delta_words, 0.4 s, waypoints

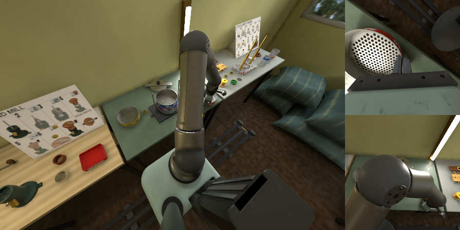R 256 696 555, 0 100 0, -26 0 -96, 2. Camera 731, 0 84 54, 100 0 0

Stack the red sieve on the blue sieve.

R left 8 up 28 near 5 tipaway 0 close 2
